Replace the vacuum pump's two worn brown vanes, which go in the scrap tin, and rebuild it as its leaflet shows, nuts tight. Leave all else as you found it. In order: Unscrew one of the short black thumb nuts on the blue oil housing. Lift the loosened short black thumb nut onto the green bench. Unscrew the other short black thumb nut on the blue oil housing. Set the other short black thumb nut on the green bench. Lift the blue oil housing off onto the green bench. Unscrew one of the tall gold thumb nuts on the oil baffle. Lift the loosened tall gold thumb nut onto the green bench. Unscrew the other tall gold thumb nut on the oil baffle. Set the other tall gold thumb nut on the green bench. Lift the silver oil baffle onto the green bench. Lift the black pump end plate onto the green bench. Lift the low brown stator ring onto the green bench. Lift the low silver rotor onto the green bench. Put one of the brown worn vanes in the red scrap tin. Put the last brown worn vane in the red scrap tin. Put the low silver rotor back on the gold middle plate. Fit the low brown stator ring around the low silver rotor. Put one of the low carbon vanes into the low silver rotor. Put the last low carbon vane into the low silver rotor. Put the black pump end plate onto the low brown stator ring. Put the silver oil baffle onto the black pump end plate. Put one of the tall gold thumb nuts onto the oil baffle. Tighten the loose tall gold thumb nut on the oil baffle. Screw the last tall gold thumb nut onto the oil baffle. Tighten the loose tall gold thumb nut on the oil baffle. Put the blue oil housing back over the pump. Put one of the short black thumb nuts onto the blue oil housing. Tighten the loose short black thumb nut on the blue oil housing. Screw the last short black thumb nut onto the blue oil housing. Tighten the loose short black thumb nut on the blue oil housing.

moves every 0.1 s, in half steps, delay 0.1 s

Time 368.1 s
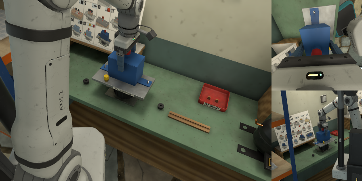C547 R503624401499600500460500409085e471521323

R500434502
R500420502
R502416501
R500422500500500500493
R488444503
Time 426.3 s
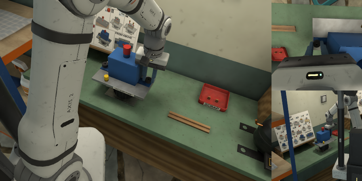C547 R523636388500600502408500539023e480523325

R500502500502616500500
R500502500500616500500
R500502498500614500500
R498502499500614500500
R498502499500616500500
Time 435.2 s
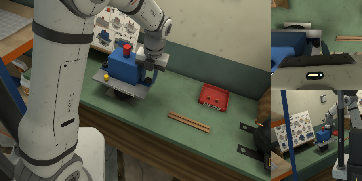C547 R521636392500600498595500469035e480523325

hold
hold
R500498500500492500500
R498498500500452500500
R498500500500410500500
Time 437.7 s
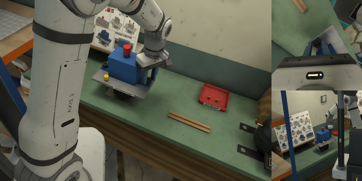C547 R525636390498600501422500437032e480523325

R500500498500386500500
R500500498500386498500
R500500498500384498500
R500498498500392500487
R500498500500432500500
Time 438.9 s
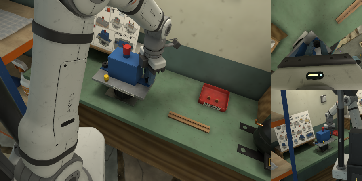C547 R524636392499600499545500411023e480523325

R500500500500594500500
R500500500500614500500
R500498500500616500500
R500500500500616500500
R500500500500616500500
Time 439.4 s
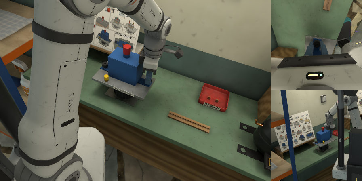C547 R525636391499600500472499404023e480523325

R500500500502614500500
R500500500502614500500
R500500500500616500500
R500500500500616500500
R500500500500616500500
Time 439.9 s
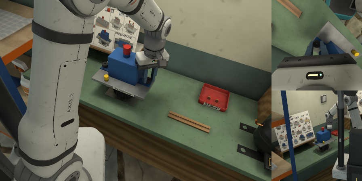C547 R524636388499600502403500477023e480523325

R500500500500616500500
R500500500500616500500
R500500500500614500500
R500500500500614500500
R500500500500616500500
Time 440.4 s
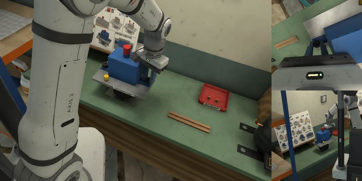C547 R522636387501600501432500573023e480523325

R500500500500616500500
R500500500500616500500
R500500500500616500500
R500500500500616500500
R500500500500614500500
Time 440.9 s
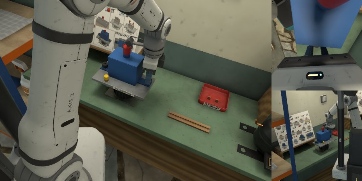C547 R520636389502600500531500595023e480523325

R500500500500614500500
R500500500500616500500
R500500500500616500500
R500500500500616500500
R500500500500608500500
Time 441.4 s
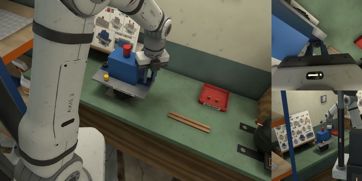C547 R520636392501600498598500520023e480523326

R500500500500568500500
R500500500500526500500
hold
hold
R500500500500500500515
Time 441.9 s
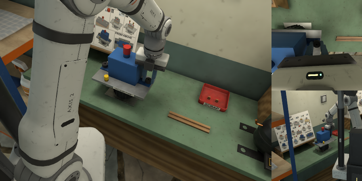C547 R521636393500600498595500469023e480523326

R500500500500500500509
hold
hold
R500500500500492500500
R500500500500452500500
R500500500500410500500
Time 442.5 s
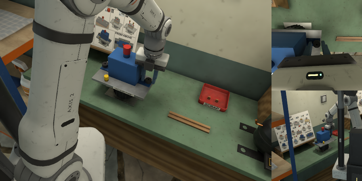C547 R521636393500600498596500471032e480523326

R500500500500390500500
R500500500500386500500
R500500500500384500500
R500498500500384500500
R500498500500384500500
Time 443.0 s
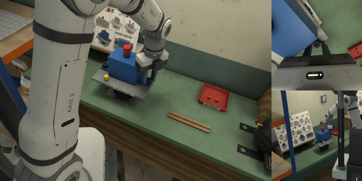C547 R520636391501600499580500560032e480523326

R500498500500384500500
R500500500500386500500
R500500498500386500500
R500500498500384500500
R500498500500384500500
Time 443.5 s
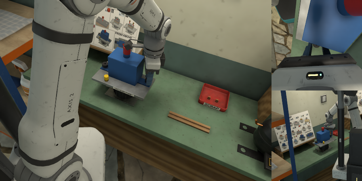C547 R521636388502600501487499599032e480523325

R500498502500384500500
R500500502500386500500
R500500500500386500500
R500500500500384500500
R498500500500384498500
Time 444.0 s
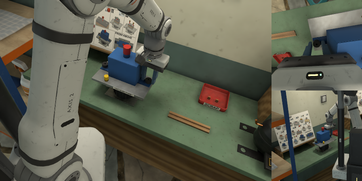C547 R523636388500600502407499537032e480523325

R498500500500384498500
R500500500500386500500
R500500498500386500500
R500500500500384500500
R500498500500384500500
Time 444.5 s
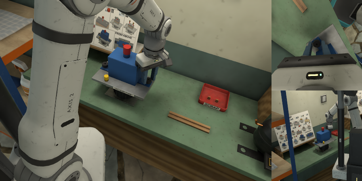C547 R525636390499600501422500437032e480523325

R500500500500386500500
R500500498500386500500
R500500498500384500500
R500498500500392500481
R500498500500432500500
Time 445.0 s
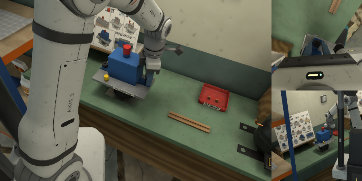C547 R524636392498600499516500401032e480523325

R500500500500474500500
R500500500
hold
hold
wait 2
R500500500500544500500
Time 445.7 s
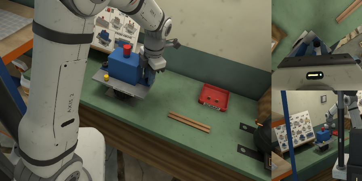C547 R523636392498600499545500411023e480523325

R500502500500588500500
R500502500500606500500
R500502500500606500500
R500502500500608500500
R500502500500608500500
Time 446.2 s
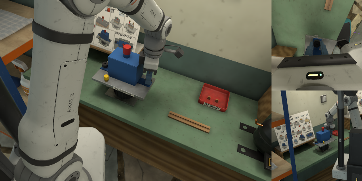C547 R525636391498600500477500403023e480523325

R500502498500606500500
R500502498500606500500
R500502498500608500500
R500502498500608500500
R500502498500608500500
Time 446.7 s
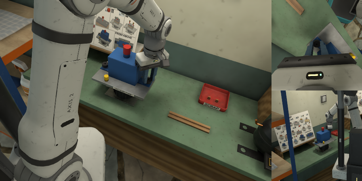C547 R525636389499600502406500465023e480523325

R501502498500608500500
R500502498500608500500
R500502498500606500500
R500502498500606500500
R500502498500608500500
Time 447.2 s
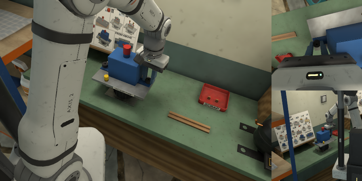C547 R523636388501600502419500559023e480523325

R500500498500608500500
R500500498500604502500
R500500498500592502500
R500502498500578500500
R500502498500570500500
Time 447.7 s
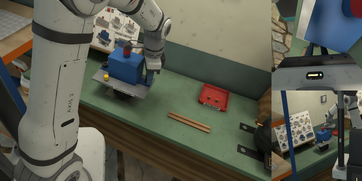C547 R520636388502600500499500600023e480523325

R500502498500568500500
R500502498500570500500
R498502500500566500500
R498502500500542500500
R500502500500518500500
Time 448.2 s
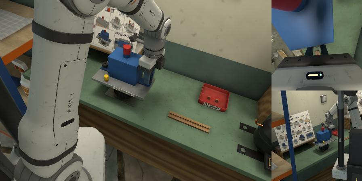C547 R520636390502600499557499582023e480523325

hold
R500500500500500500500
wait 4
R500500500500498500515
R500500500500500500512
R500500500500500500500
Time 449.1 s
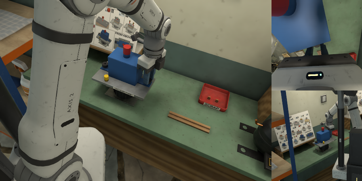C547 R520636390502600499562500579024e480523325

hold
hold
hold
R500482498
R497462497500500500508
R497442486
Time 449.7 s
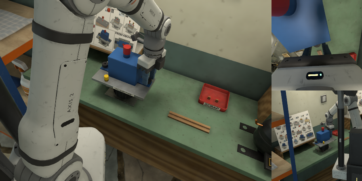C547 R520635390502600499562500579035e480523325

R495432472500500500520
R490420451
R485414432500500500514
R481412418
R481416410498500500514
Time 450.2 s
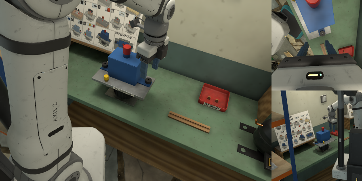C547 R518616380502600500562499579064e471518310

R483420407
R483428407498500500505
R487442419
R491458432
R494482454
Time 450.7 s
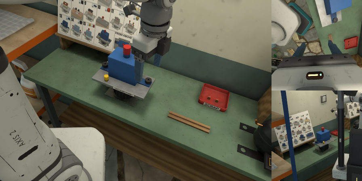C547 R513596357502600500562499579080e455517289

R497502472
R499516488
R500520498
R500514502
R500506502
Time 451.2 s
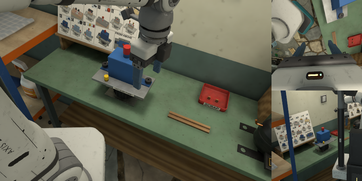C547 R512597350502600499562500579080e451517285

hold
R500500498
hold
hold
hold
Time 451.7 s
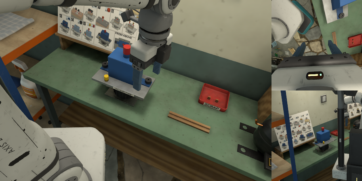C547 R512597350502600499562500579080e451517285

hold
hold
hold
hold
hold
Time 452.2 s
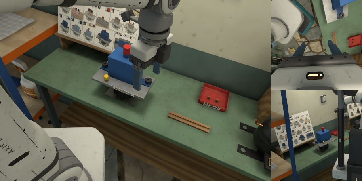C547 R512597350502600499562500579080e451517285

done
